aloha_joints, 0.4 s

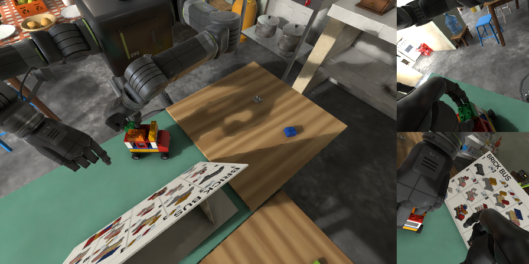R joints 140 80 -115 115 104 -67 0, 438 -326 162, 0 0 -100, 83 56 0, 52, tips 15 1 124, 15 93 125, 7 44 74, -10 41 66, -21 39 60. L joints 106 -7 -86 70 126 -72 -52, 372 -205 124, -1 1 -100, 60 80 0, 29, tips 15 -23 124, 23 -68 125, 6 -68 125, -10 -43 55, -22 -42 51. Torso joints 206. Base. Camera 768 -229 592, -44 32 -84, 59 80 -1
[1.850, -0.128, -1.506, 1.226, 2.200, -1.249, -0.906, 0.31, 0.015, -0.023, 0.124, 0.023, -0.068, 0.125, 0.006, -0.068, 0.125, -0.010, -0.043, 0.055, -0.022, -0.042, 0.051, 2.452, 1.405, -1.999, 1.999, 1.810, -1.164, 0.000, 0.54, 0.015, 0.001, 0.124, 0.015, 0.093, 0.125, 0.007, 0.044, 0.074, -0.010, 0.041, 0.066, -0.021, 0.039, 0.060, 0.206, 0.000, 0.000, 0.000]

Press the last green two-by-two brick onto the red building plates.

[1.865, -0.127, -1.482, 1.216, 2.212, -1.270, -0.900, 0.48, 0.015, -0.014, 0.124, 0.023, -0.078, 0.125, 0.006, -0.078, 0.125, -0.010, -0.042, 0.059, -0.022, -0.041, 0.054, 2.452, 1.405, -1.999, 2.000, 1.809, -1.164, 0.000, 0.54, 0.015, 0.001, 0.124, 0.015, 0.094, 0.125, 0.007, 0.044, 0.074, -0.010, 0.041, 0.066, -0.021, 0.039, 0.060, 0.206, 0.000, 0.000, 0.000]
